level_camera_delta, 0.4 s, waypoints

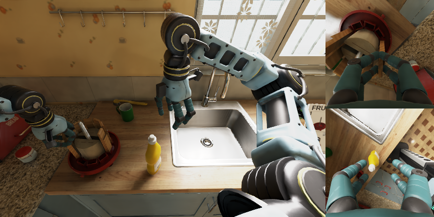R 31 272 290, 0 100 0, 57 0 -82, 54, tips 19 -35 131, 19 35 131, -19 35 131, -19 -35 131. L -368 406 301, -9 98 19, -84 3 -55, 0, tips 19 4 129, 19 -6 130, -19 -8 130, -19 12 131. Base. Head -34 40. Camera 1502, 0 64 77, 100 0 0

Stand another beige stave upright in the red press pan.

R500500500t500499500i500501499m500501500r500500500 L500512501t500479487i500532477m500533477r500465477 B500500500
